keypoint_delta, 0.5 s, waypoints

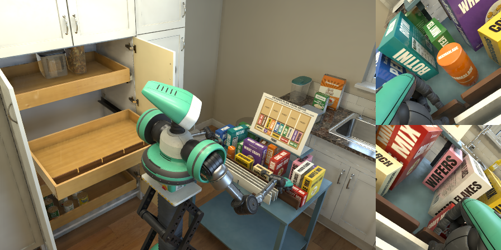R 634 1287 1432, 14 98 11, 73 -18 66, 1, tips 15 35 124, 16 59 125, 6 44 74, -10 40 66, -22 39 59. L 266 1287 1841, 0 100 1, -75 0 -67, 4, tips 15 -33 124, 16 -60 126, 6 -43 74, -10 -40 66, -21 -39 60. Base. Camera 2153, 2 50 86, 100 -4 0

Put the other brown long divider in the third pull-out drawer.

R500502500503498503496500497t501517494i503482493m500500498r500500498l501500499 L500500500504500503497500497t500496499i501506499m500500500l500500500 B500500500
